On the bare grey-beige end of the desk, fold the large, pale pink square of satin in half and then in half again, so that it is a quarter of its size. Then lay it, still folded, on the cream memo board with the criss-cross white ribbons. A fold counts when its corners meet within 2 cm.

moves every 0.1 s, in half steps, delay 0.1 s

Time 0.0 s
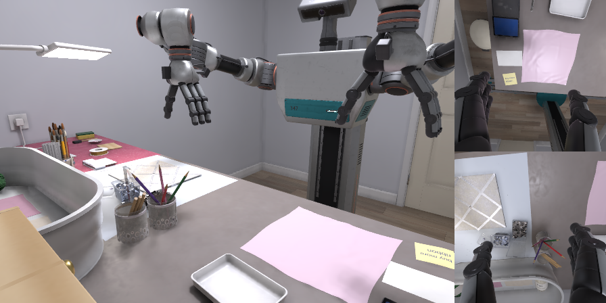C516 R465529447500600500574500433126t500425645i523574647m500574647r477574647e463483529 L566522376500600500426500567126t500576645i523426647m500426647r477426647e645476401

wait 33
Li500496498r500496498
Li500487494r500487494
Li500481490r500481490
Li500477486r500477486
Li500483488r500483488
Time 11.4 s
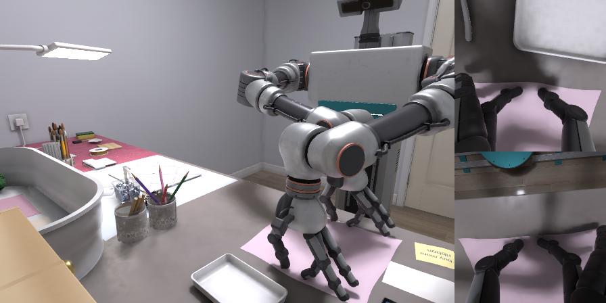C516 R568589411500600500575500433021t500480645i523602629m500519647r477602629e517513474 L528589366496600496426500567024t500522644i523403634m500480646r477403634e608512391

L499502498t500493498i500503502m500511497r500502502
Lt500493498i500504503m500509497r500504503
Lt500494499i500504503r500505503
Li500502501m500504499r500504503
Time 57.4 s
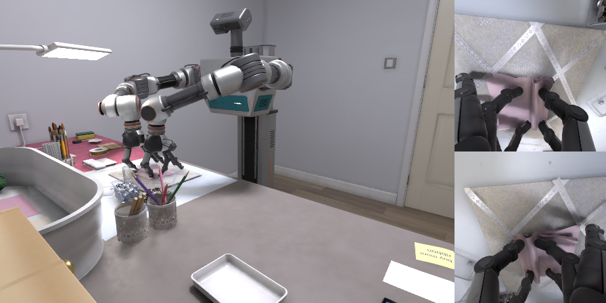C516 R411586504507600496567499574016t500481644i523592638m500515645r477592638e389516587 L430587493492600503434497425025t500523645i523403634m500480645r477401632e513501482

R495500496i500503498r500507494
Ri500503498r500507494 Lr500500499
R499500498i500504497m500501501r500506495 Lr500499499
Rr500506495 Lr500499499
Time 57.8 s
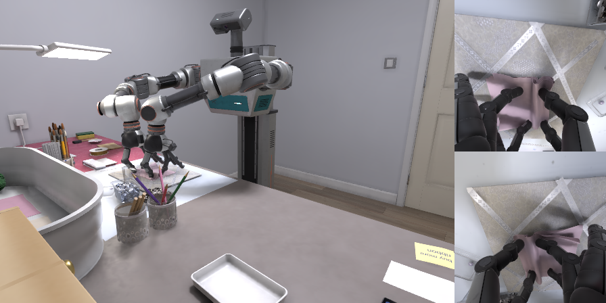C516 R410586504507600496567499574018t500481644i523596635m500516646r477594636e389516587 L430587493492600503434497425025t500523645i523400632m500480645r477400632e513501482

Ri500503498r500506495
hold
Ri500502498r500505496
Ri500502498 Li500498498
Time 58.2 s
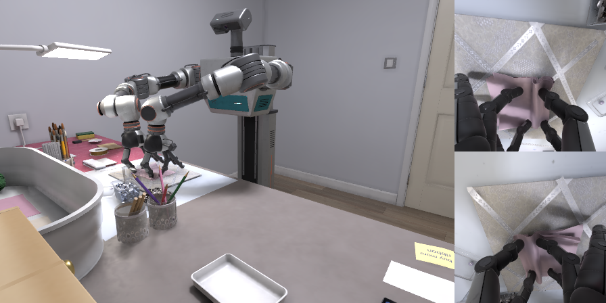C516 R410586504507600495567499574019t500481644i523599632m500517646r477597634e389516587 L430587493492600503434497425025t500523645i523400632m500480645r477399630e513501482

Ri500501499
hold
hold
hold
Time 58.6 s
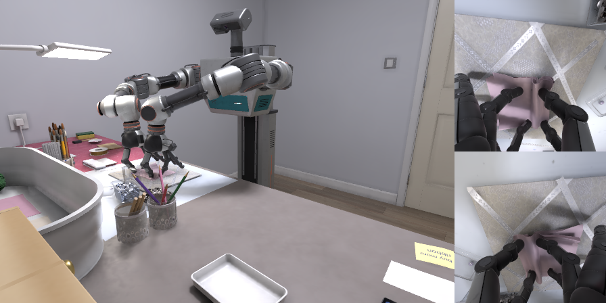C516 R410586504507600495567499574019t500481644i523600631m500517646r477601631e389516587 L430587493492600503434497425025t500523645i523401632m500480645r477399630e513501482

hold
hold
hold
hold
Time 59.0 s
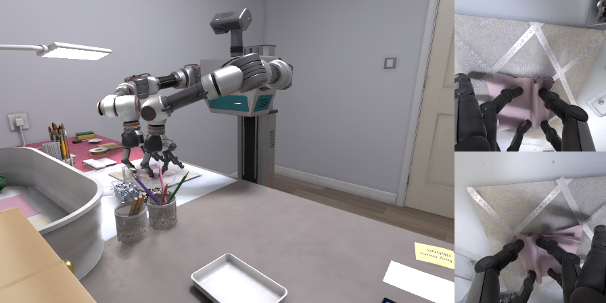C516 R410586504507600495567499574019t500481644i523600631m500517646r477601631e389516587 L430587493492600503434497425025t500523645i523401633m500480645r477399630e513501482

hold
hold
hold
hold
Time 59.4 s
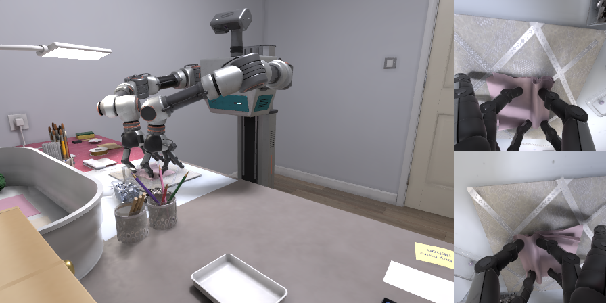C516 R410586504507600495567499574019t500481644i523600631m500517646r477601631e389516587 L430587493492600503434497425025t500523645i523401633m500480645r477399630e513501482

hold
hold
hold
hold
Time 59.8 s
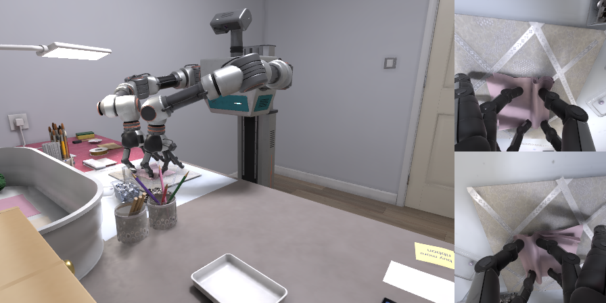C516 R410586504507600495567499574019t500481644i523600631m500517646r477601631e389516587 L430587493492600503434497425025t500523645i523401633m500480645r477399630e513501482

hold
hold
hold
hold
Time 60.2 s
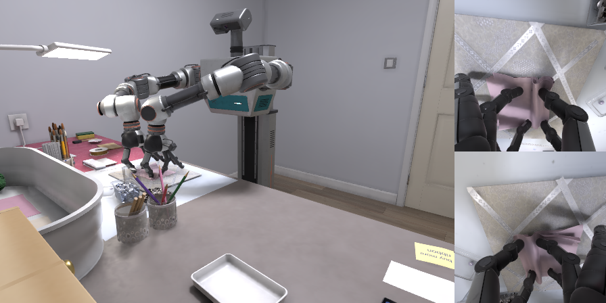C516 R410586504507600495567499574019t500481644i523600631m500517646r477601631e389516587 L430587493492600503434497425025t500523645i523401633m500480645r477399630e513501482

hold
hold
hold
hold
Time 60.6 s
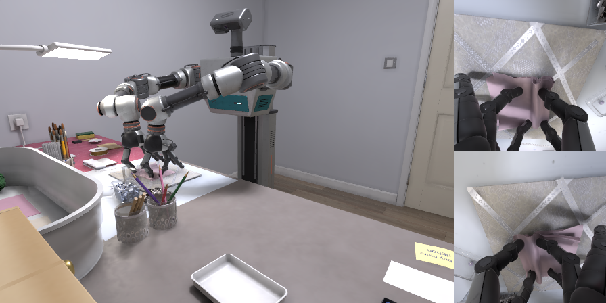C516 R410586504507600495567499574019t500481644i523600631m500517646r477601631e389516587 L430587493492600503434497425025t500523645i523401633m500480645r477399630e513501482

hold
hold
hold
hold
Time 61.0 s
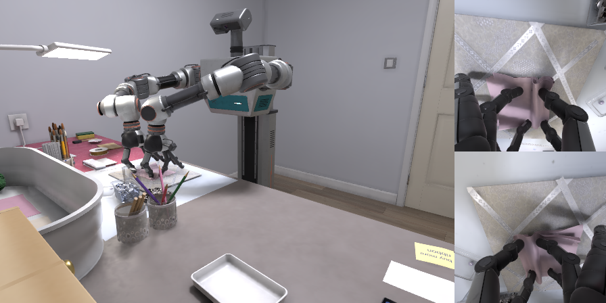C516 R410586504507600495567499574019t500481644i523600631m500517646r477601631e389516587 L430587493492600503434497425025t500523645i523401633m500480645r477399630e513501482

hold
hold
hold
hold
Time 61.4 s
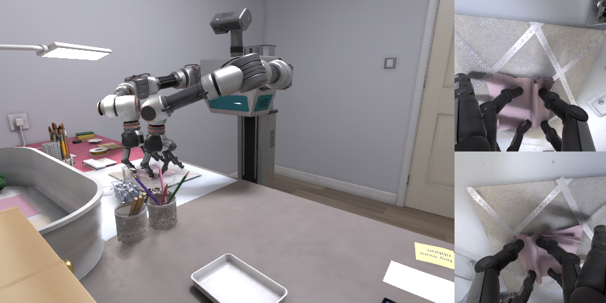C516 R410586504507600495567499574019t500481644i523600631m500517646r477601631e389516587 L430587493492600503434497425025t500523645i523401633m500480645r477399630e513501482

hold
hold
hold
hold
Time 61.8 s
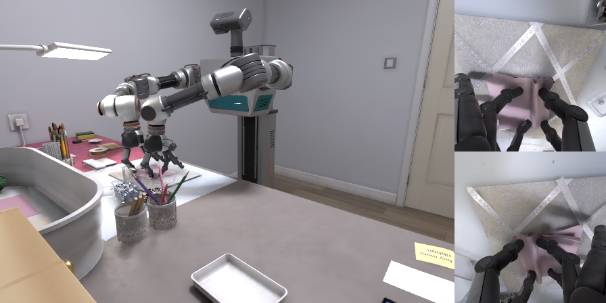C516 R410586504507600495567499574019t500481644i523600631m500517646r477601631e389516587 L430587493492600503434497425025t500523645i523401633m500480645r477399630e513501482

hold
hold
hold
Li500496497
